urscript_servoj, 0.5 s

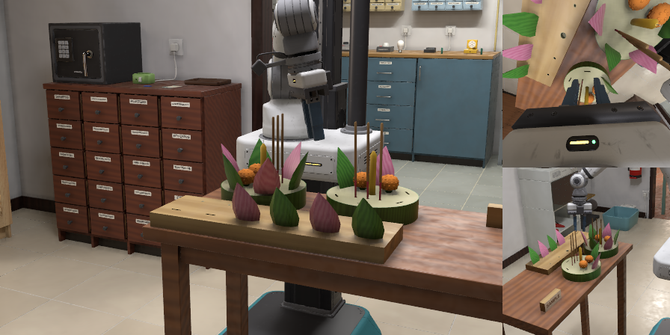R joints -24 22 105 13 52 69, 509 246 167, -5 17 -98, -80 -60 -7, 28. Torso joints 455. Base. Camera 1652 672 388, -87 -43 -23, -44 90 -1
servoj([-0.4236, 0.3915, 1.8308, 0.2268, 0.9040, 1.2063])
rq_move(190)
set_torso([0.455])
set_base([0.000, 0.000, 0.0000])

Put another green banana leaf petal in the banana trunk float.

servoj([-0.3801, 0.6440, 1.4207, 0.1635, 1.2327, 1.5531])
set_base([0.000, 0.000, -0.0001])
